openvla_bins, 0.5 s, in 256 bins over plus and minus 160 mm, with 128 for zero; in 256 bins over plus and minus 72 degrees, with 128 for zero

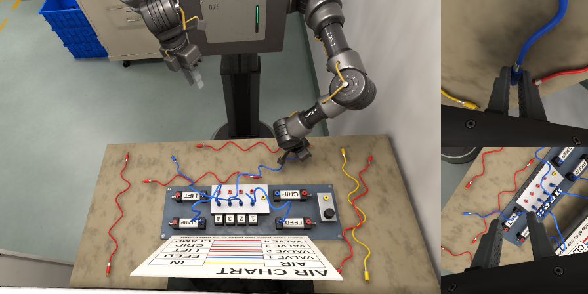R -75 -188 753, 30 57 76, 73 38 -57, 30. L 352 26 1108, 46 27 85, -44 -76 48, 12. Base. Camera 1048, -11 -49 -87

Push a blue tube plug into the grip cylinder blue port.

128 128 128 128 128 128 70 126 115 108 128 128 128 0 128 128 128
